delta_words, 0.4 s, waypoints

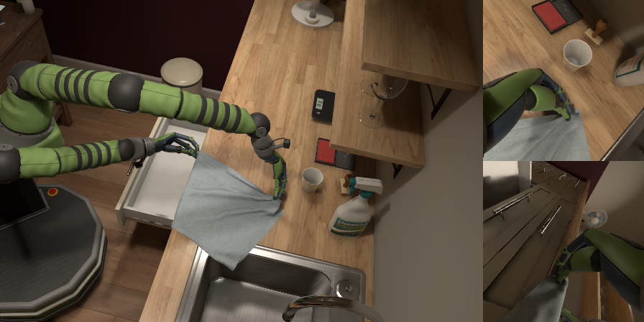R -48 1208 967, 95 17 -25, 26 0 97, 0, tips 14 30 146, 24 40 143, 5 43 144. L 224 1141 766, 10 71 -70, -50 -57 -65, 0, tips 13 -33 146, 23 -41 144, 6 -44 145. Camera 2098, 8 79 61, 100 -10 0

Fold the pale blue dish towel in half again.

R left 20 up 25 tipaway 0 open 1t503525497i494490494m500491495 L left 12 up 6 open 1t504469495i494516491m499512493
